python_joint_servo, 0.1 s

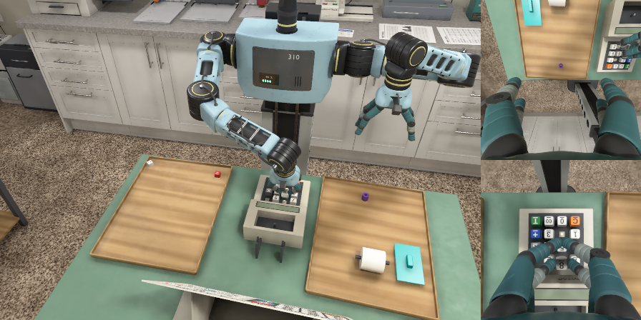R joints 84 -3 -94 61 108 -96 -27, 405 65 88, -42 -1 -91, -2 100 -1, 0, tips 19 -4 131, 19 8 131, -19 17 131, -19 -15 131. L joints 105 77 -73 120 -70 115 -42, 357 313 300, 0 0 -100, 0 -100 0, 112, tips 19 66 131, 19 -66 131, -19 -66 131, -19 66 131. Torso joints 727. Base. Camera 1225 159 909, -73 -20 -66, -24 97 -4
right.servo_j([1.457, -0.052, -1.632, 1.067, 1.882, -1.668, -0.467])
right.gripper.move(0.000)
right.move_thumb(0.019, -0.004, 0.131)
right.move_index(0.019, 0.008, 0.131)
right.move_middle(-0.019, 0.017, 0.131)
right.move_ring(-0.019, -0.015, 0.131)
left.servo_j([1.831, 1.344, -1.277, 2.100, -1.220, 2.003, -0.728])
left.gripper.move(0.112)
left.move_thumb(0.019, 0.066, 0.131)
left.move_index(0.019, -0.066, 0.131)
left.move_middle(-0.019, -0.066, 0.131)
left.move_ring(-0.019, 0.066, 0.131)
torso.move(0.727)
base.move(0.000, 0.000, 0.000)

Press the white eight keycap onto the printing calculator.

right.servo_j([1.448, -0.054, -1.635, 1.064, 1.877, -1.658, -0.464])
right.move_thumb(0.019, -0.001, 0.130)
right.move_index(0.019, 0.003, 0.129)
right.move_middle(-0.019, 0.012, 0.129)
right.move_ring(-0.019, -0.010, 0.129)
